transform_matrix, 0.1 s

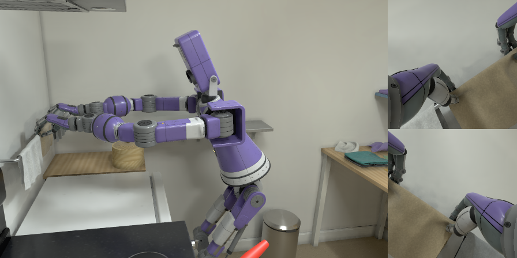R 833 -159 293, 76 9 -65, 64 8 76, 8, tips 16 35 125, 19 57 127, 5 57 126, -12 56 122. L 825 30 293, 76 -5 -64, -64 5 -77, 8, tips 16 -34 126, 21 -57 127, 5 -56 128, -13 -56 124. Base. Camera 369 1432 724, -15 -95 -29, -99 15 2
right matrix: -0.123 0.643 0.756 0.833 0.992 0.078 0.095 -0.159 0.002 0.762 -0.648 0.293; gripper: 0.008; thumb: 0.016 0.035 0.125; index: 0.019 0.057 0.127; middle: 0.005 0.057 0.126; ring: -0.012 0.056 0.122
left matrix: -0.071 -0.641 0.764 0.825 -0.997 0.052 -0.049 0.030 -0.008 -0.766 -0.643 0.293; gripper: 0.008; thumb: 0.016 -0.034 0.126; index: 0.021 -0.057 0.127; middle: 0.005 -0.056 0.128; ring: -0.013 -0.056 0.124
base: 0.000 0.000 0.000

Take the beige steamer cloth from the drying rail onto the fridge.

right matrix: -0.122 0.639 0.760 0.826 0.993 0.077 0.094 -0.159 0.001 0.766 -0.643 0.300; gripper: 0.000; thumb: 0.019 0.070 0.108; index: 0.020 0.034 0.117; middle: 0.005 0.046 0.120; ring: -0.012 0.052 0.120
left matrix: -0.071 -0.641 0.764 0.816 -0.998 0.045 -0.054 0.029 0.000 -0.766 -0.643 0.299; gripper: 0.000; thumb: 0.019 -0.071 0.108; index: 0.020 -0.035 0.117; middle: 0.005 -0.042 0.120; ring: -0.012 -0.047 0.120
